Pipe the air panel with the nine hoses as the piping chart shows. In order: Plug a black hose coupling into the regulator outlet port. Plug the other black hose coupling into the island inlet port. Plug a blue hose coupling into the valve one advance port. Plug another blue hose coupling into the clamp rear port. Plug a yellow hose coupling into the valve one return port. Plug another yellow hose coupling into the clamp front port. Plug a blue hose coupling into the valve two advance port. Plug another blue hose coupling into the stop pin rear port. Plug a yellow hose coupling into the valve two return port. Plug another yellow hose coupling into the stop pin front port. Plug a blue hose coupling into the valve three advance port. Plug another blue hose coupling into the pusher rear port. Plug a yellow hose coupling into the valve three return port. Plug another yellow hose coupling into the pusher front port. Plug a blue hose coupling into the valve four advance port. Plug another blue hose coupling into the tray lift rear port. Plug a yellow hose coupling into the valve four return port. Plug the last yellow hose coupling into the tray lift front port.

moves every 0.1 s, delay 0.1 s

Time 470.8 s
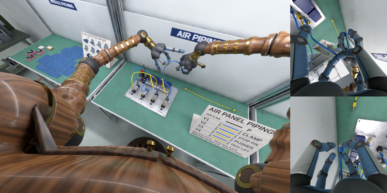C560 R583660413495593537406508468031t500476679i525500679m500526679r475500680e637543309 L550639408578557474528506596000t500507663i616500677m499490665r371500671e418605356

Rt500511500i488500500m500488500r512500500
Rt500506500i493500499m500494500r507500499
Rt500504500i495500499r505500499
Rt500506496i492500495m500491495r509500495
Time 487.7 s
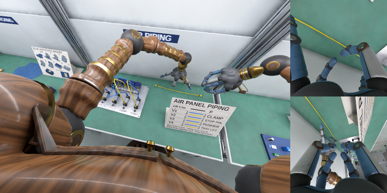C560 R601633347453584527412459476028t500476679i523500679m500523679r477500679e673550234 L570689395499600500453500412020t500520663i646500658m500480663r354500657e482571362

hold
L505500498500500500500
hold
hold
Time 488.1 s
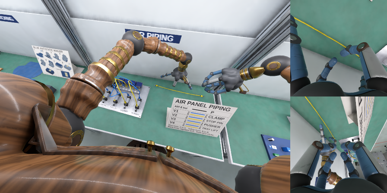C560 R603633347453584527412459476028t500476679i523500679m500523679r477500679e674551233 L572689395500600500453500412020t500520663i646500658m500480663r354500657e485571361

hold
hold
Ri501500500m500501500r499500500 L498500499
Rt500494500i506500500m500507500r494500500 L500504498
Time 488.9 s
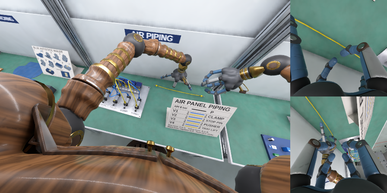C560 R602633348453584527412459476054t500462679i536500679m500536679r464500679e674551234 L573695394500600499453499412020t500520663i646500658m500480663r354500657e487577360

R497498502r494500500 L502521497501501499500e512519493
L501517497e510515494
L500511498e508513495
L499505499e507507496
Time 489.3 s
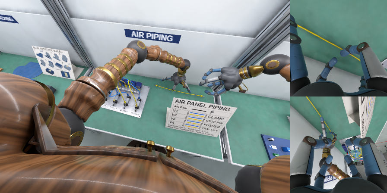C560 R602633348453584527412459476069t500456679i544500679m500544679r456500679e674551235 L574704393500600500452500412020t500520663i646500658m500480663r354500657e489582358

L499500499500500500500e505506497
Le504505497
hold
L499501499
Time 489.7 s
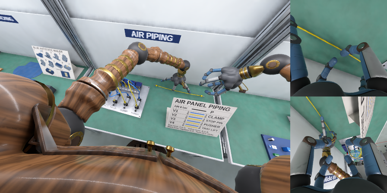C560 R602633348453584527412459476069t500456679i544500679m500544679r456500679e674551235 L574705393500600500452500412020t500520663i646500658m500480663r354500657e490583357

L500515499500495500500
L501526499500490500500
L500527499500491500500
L500521499501495499500
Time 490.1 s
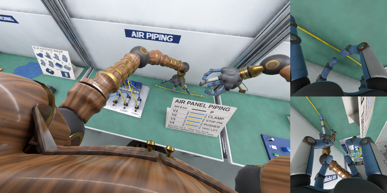C560 R602633348453584527412459476069t500456679i544500679m500544679r456500679e674551235 L575713393500600499460499408020t500520663i646500658m500480663r354500657e493591354

L499515498e509513492
L498511499
L498506499
hold
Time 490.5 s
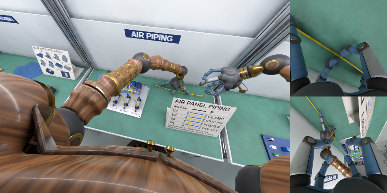C560 R602633348453584527412459476069t500456679i544500679m500544679r456500679e674551235 L575720394500600500463500407019t500520663i646500658m500480663r354500657e495595352

L499499499500500500500
hold
hold
Lt500498501m500502501
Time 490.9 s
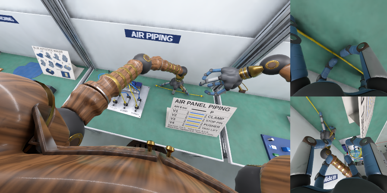C560 R602633348453584527412459476069t500456679i544500679m500544679r456500679e674551235 L575720394500600500463500407019t500519663i646500658m500481662r354500657e495595352

Lt500495500m500504500
Lm500505500
L498500499t500495500m500505500
Lt500495500m500505500
Lm500504500
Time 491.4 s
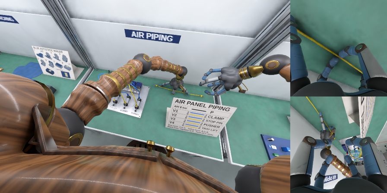C560 R602633348453584527412459476069t500456679i544500679m500544679r456500679e674551235 L575720394500600500463500407007t500513662i646500658m500486662r354500657e495595352

Lt500496500m500504500
Lt500496501m500504501
Lt500496500m500504500
Lt500499500m500501500
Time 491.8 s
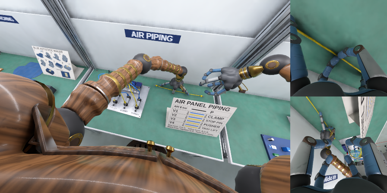C560 R602633348453584527412459476069t500456679i544500679m500544679r456500679e674551235 L575719394500600500463500407000t500509664i646500658m500490664r354500657e495594352

Lt500492494i497500502m500512491r503500503
Lt500486488i494500505m500521482r507500506
Lt500481483i492500506m500528474r508500506
Li492500506r508500506
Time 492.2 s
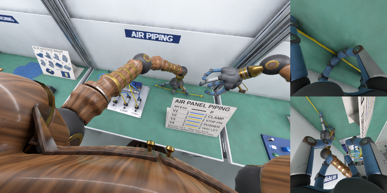C560 R602633348453584527412459476069t500456679i544500679m500544679r456500679e674551235 L575719394500600500463500407000t500508663i642500661m500490663r358500661e495595352

Li492500506r508500506
Li492500505r508500506
Li492500505r508500505
Li492500505r508500505
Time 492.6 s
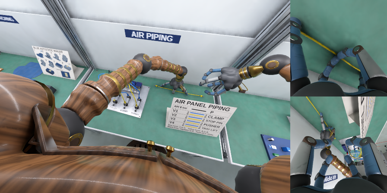C560 R602633348453584527412459476069t500456679i544500679m500544679r456500679e674551235 L575719394500600500463500407000t500508663i636500665m500491663r363500665e495595352

Li492500505r508500505
Li492500505r508500505
hold
Li492500505r508500505
Li492500505r508500505
Lr508500505
Li492500505
Lr508500505
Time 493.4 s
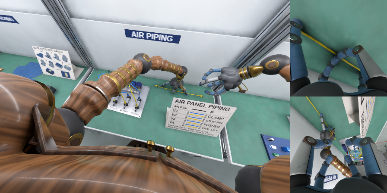C560 R602633349453584527412459476069t500456679i544500679m500544679r456500679e674551235 L575719394500600500463500407000t500508663i633500667m500491663r366500666e495594352

hold
Li492500505
L499501498
L499497498
L498492499i492500505r508500505
L498480499i492500505r508500505
L499466499i493500504r507500504e495478509
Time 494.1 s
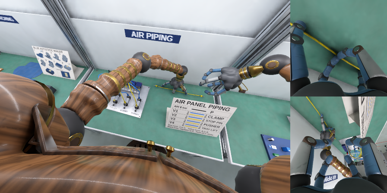C560 R602633348453584527412459476069t500456679i544500679m500544679r456500679e674551235 L575715393500600500463500407000t500508663i626500672m500491663r373500671e493591354

L499453500i493500504r507500504e493469511
L499446499i493500504r507500504e492465510
L498443499i494500503r506500503e492466509
L499444499r505500503e494468506
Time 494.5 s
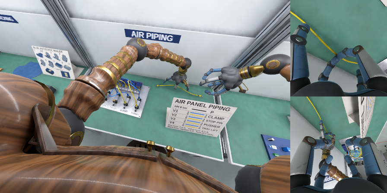C560 R602632348453584527412459476069t500456679i544500679m500544679r456500679e674551235 L575693393501600500463501407000t500508663i618500676m500491663r381500676e487574360

L499444500e496468504
L499445499r502500501e495471503
L498450499e495474501
L499456500e499480500
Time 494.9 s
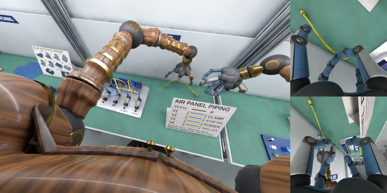C560 R602633348453584527412459476069t500456679i544500679m500544679r456500679e674551235 L575670393501600500463501407000t500508663i616500677m500491663r385500677e483558362

L499465500e501486499
L499470500e502486498
L499475498
L499475499
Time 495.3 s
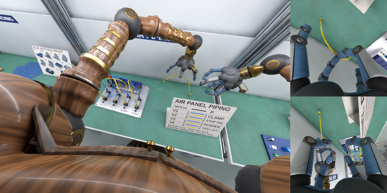C560 R602632348453584527412459476069t500456679i544500679m500544679r456500679e674551235 L575656393501600500463500407000t500508663i616500677m500491663r385500677e481550362

L498480499
L499485499
L499492499
hold
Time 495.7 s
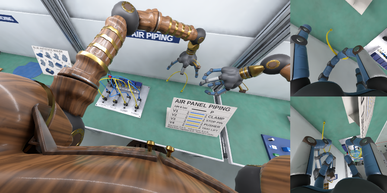C560 R602632348453584527412459476069t500456679i544500679m500544679r456500679e674551235 L575650394500600500463500407000t500508663i616500677m500491663r385500677e480547361

hold
hold
hold
hold
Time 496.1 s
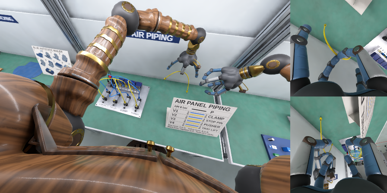C560 R602632348453584527412459476069t500456679i544500679m500544679r456500679e674551235 L575650393500600500463500407000t500508663i616500677m500491663r385500677e480547361

hold
L500499498
hold
L499499499
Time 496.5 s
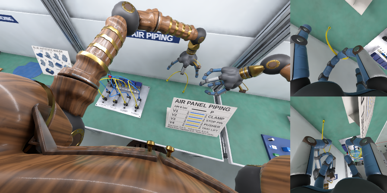C560 R602632348453584527412459476069t500456679i544500679m500544679r456500679e674551235 L576650393500600500463500407000t500508663i616500677m500491663r385500677e480547361

hold
hold
hold
hold
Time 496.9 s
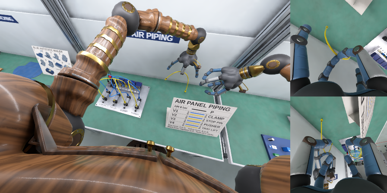C560 R602632348453584527412459476069t500456679i544500679m500544679r456500679e674551235 L576650393500600500463500407000t500508663i616500677m500491663r385500677e480547361

hold
hold
hold
hold
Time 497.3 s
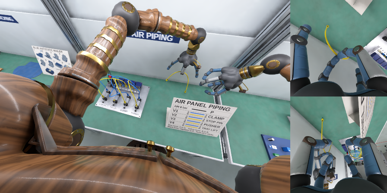C560 R602632348453584527412459476069t500456679i544500679m500544679r456500679e674551235 L576650393500600500463500407000t500508663i616500677m500491663r385500677e480547361

hold
hold
hold
hold
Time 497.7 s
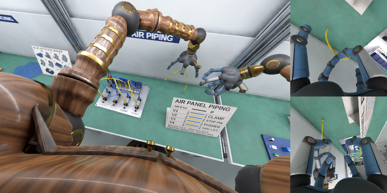C560 R602632348453584527412459476069t500456679i544500679m500544679r456500679e674551235 L576650393500600500463500407000t500508663i616500677m500491663r385500677e480547361

hold
hold
hold
hold
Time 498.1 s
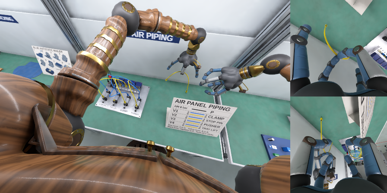C560 R602632348453584527412459476069t500456679i544500679m500544679r456500679e674551235 L576650393500600500463500407000t500508663i616500677m500491663r385500677e480547361

hold
hold
hold
hold
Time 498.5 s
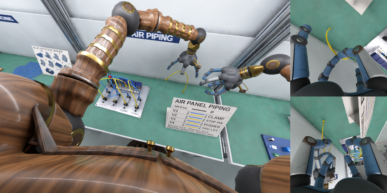C560 R602632348453584527412459476069t500456679i544500679m500544679r456500679e674551235 L576650393500600500463500407000t500508663i616500677m500491663r385500677e480547361

hold
hold
hold
hold
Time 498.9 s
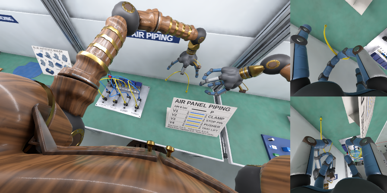C560 R602632348453584527412459476069t500456679i544500679m500544679r456500679e674551235 L576650393500600500463500407000t500508663i616500677m500491663r385500677e480547361

hold
hold
hold
hold
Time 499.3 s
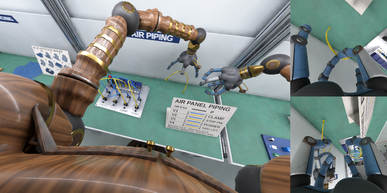C560 R602632348453584527412459476069t500456679i544500679m500544679r456500679e674551235 L576650393500600500463500407000t500508663i616500677m500491663r385500677e480547361

hold
hold
hold
hold
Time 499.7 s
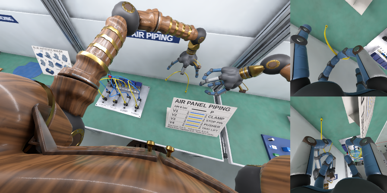C560 R602632348453584527412459476069t500456679i544500679m500544679r456500679e674551235 L576650393500600500463500407000t500508663i616500677m500491663r385500677e480547361

hold
hold
hold
hold
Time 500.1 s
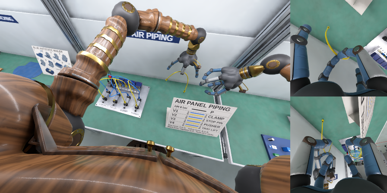C560 R602632348453584527412459476069t500456679i544500679m500544679r456500679e674551235 L576650393500600500463500407000t500508663i616500677m500491663r385500677e480547361

hold
hold
hold
hold
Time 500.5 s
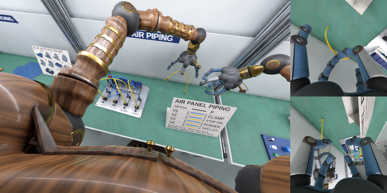C560 R602632348453584527412459476069t500456679i544500679m500544679r456500679e674551235 L576650393500600500463500407000t500508663i616500677m500491663r385500677e480547361

hold
hold
hold
hold
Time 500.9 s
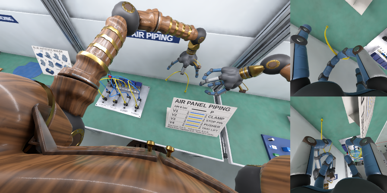C560 R602632348453584527412459476069t500456679i544500679m500544679r456500679e674551235 L576650393500600500463500407000t500508663i616500677m500491663r385500677e480547361

hold
hold
hold
hold
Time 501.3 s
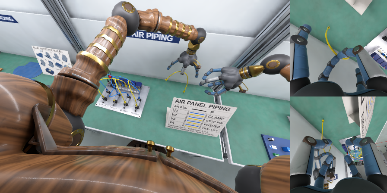C560 R602632348453584527412459476069t500456679i544500679m500544679r456500679e674551235 L576650393500600500463500407000t500508663i616500677m500491663r385500677e480547361

hold
hold
hold
hold
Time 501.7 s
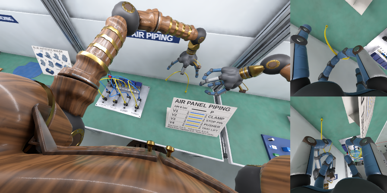C560 R602632348453584527412459476069t500456679i544500679m500544679r456500679e674551235 L576650393500600500463500407000t500508663i616500677m500491663r385500677e480547361

hold
hold
hold
hold
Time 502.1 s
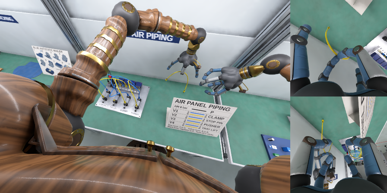C560 R602632348453584527412459476069t500456679i544500679m500544679r456500679e674551235 L576650393500600500463500407000t500508663i616500677m500491663r385500677e480547361

hold
hold
hold
hold
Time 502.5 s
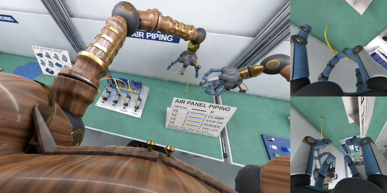C560 R602632348453584527412459476069t500456679i544500679m500544679r456500679e674551235 L576650393500600500463500407000t500508663i616500677m500491663r385500677e480547361

hold
hold
hold
hold
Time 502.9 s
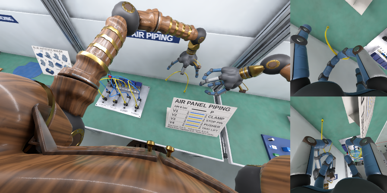C560 R602632348453584527412459476069t500456679i544500679m500544679r456500679e674551235 L576650393500600500463500407000t500508663i616500677m500491663r385500677e480547361

hold
R498499498 L498498499
R495499495 L498496498501501500500
R490499490 L497493498502503500500
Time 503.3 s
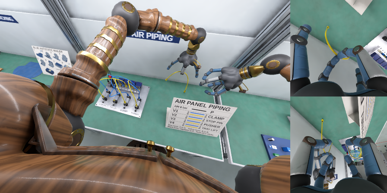C560 R601633347453584527412459476069t500456679i544500679m500544679r456500679e674551234 L576650393500600500462500407000t500508663i616500677m500491663r385500677e480547361

R485499484e500495495 L496490497503505499500
R480499479e499492495 L494487497503506499500
R475499475e499493494 L493484497504508499500
R472499471e499494492 L493481496505509499500
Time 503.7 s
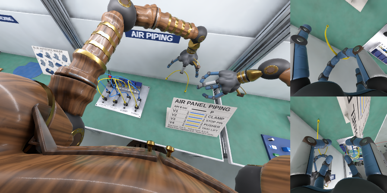C560 R594633339453584527412459476069t500456679i544500679m500544679r456500679e674547231 L574645392501600505453505412000t500508663i616500677m500491663r385500677e476542361

R471499469e499493491 L493478495506511499500
R471500469e499491492 L492475494506513498500
R474500473e499493496 L491472494507514498500e485476497
R478499478e499495498 L490470495508515498500e481482499
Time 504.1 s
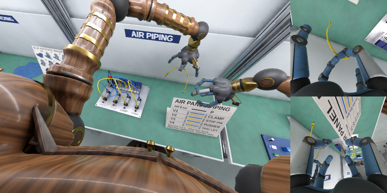C560 R582633326454584527412459476069t500456679i544500679m500544679r456500679e673542227 L571635391506599515438515423000t500508663i616500677m500491663r385500677e470531361

R483499484e499498500 L490469494508516498500e475495504
R488500489 L489470494508516498500e472503506
R493499494 L489470495508516498500e473501504
R497499497 L490470494508516498500e474503504
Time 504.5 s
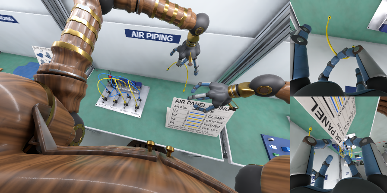C560 R577633321453584527412459476069t500456679i544500679m500545679r456500679e673540226 L568623389513596524423525441000t500508663i616500677m500491663r385500677e460529362

L490469493509516499500e474505504
L490469494509516499500e474505503
L490469494508516498500e474501501
R498499500 L489470494508516498500e473503501
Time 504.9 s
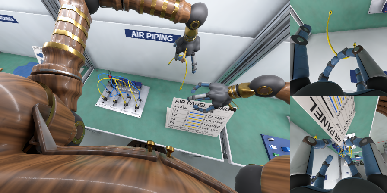C560 R577633321453584527412459476069t500456679i544500679m500545679r456500679e673540226 L564607387523591533411534469000t500508663i616500677m499491663r385500677e444529362

R494499502 L489470494508516498500e473507501
R488500506 L489470495508516498500e474503499
R480500511 L489470495508516498500e475496496
R474499514 L490470495509515498500e475494495
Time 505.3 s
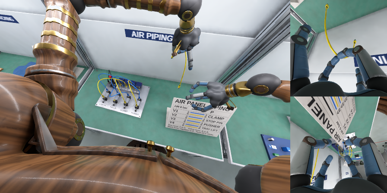C560 R573633324453584527412459476069t500456679i544500679m500545679r456500679e673540233 L560594385535586537408539497000t500508663i616500677m499491663r385500677e431528361

R472499515 L490472495508514498500e477496495
R473499514 L491475495507513498500e478494494
R478499511 L492478496506512498500
R485499506 L493480496505510499500
